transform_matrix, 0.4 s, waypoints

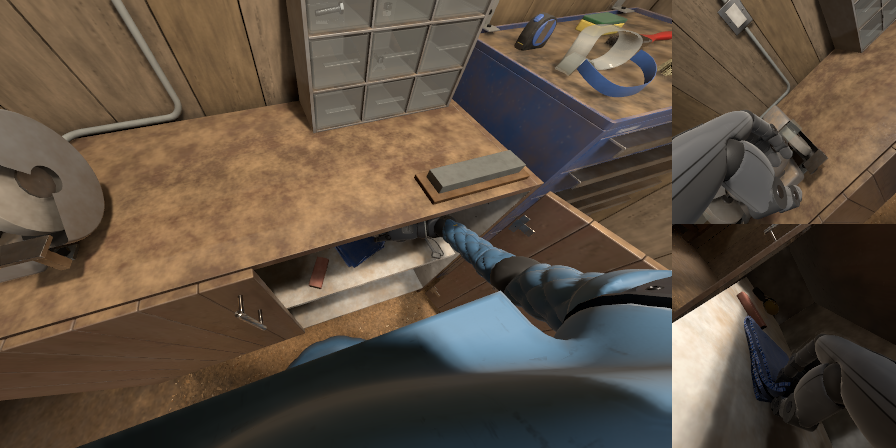R 501 -293 497, 42 39 -82, 12 87 48, 5, tips 17 37 122, 25 59 124, 6 58 124, -13 54 121. L 346 347 1135, -7 1 -100, -99 15 7, 34, tips 16 -22 123, 26 -72 125, 6 -72 124, -15 -73 121. Camera 177 -21 1213, 51 -16 -84, -31 -95 0
right matrix: -0.902 0.116 0.416 0.501 0.294 0.871 0.394 -0.293 -0.316 0.478 -0.820 0.497; gripper: 0.005; thumb: 0.017 0.037 0.122; index: 0.025 0.059 0.124; middle: 0.006 0.058 0.124; ring: -0.013 0.054 0.121
left matrix: -0.150 -0.986 -0.067 0.346 -0.989 0.149 0.010 0.347 0.000 0.068 -0.998 1.135; gripper: 0.034; thumb: 0.016 -0.022 0.123; index: 0.026 -0.072 0.125; middle: 0.006 -0.072 0.124; ring: -0.015 -0.073 0.121

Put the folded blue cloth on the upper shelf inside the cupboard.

right matrix: -0.902 0.116 0.416 0.500 0.293 0.871 0.393 -0.292 -0.317 0.477 -0.820 0.506; gripper: 0.000; thumb: 0.018 0.040 0.121; index: 0.025 0.057 0.124; middle: 0.006 0.056 0.123; ring: -0.014 0.054 0.121
left matrix: -0.139 -0.988 -0.060 0.346 -0.990 0.139 0.010 0.346 -0.002 0.061 -0.998 1.136; thumb: 0.016 -0.021 0.123
